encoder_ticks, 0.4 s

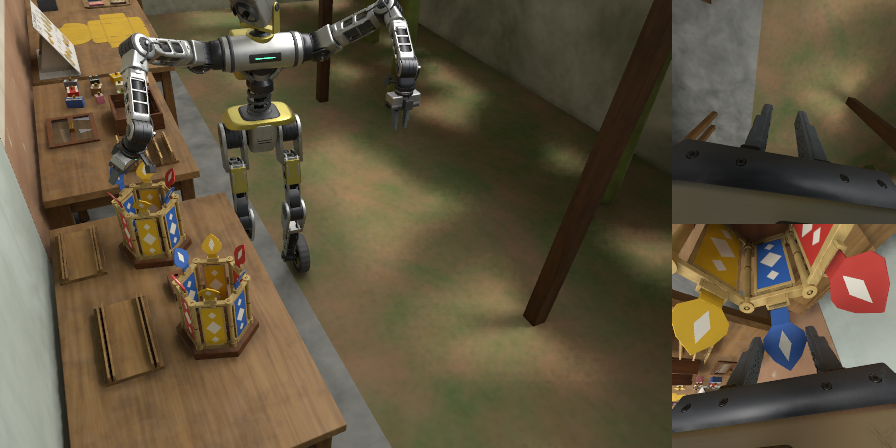R joints -54 135 13 72 -71 78 -46, 418 -552 276, -32 -42 -85, 79 -62 1, 53. L joints -34 133 16 91 127 -67 17, 452 393 340, 1 0 -100, -7 100 0, 30. Torso joints 470. Base. Camera 1920 -434 1233, -72 30 -63, 34 94 5
1431,3582,2199,2862,1238,2938,1524,53,1661,3564,2230,3081,3495,1281,2237,30,470,0,0,2048

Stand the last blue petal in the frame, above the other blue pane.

1425,3582,2200,2861,1238,2933,1527,48,1662,3564,2230,3081,3495,1281,2237,30,470,0,0,2048
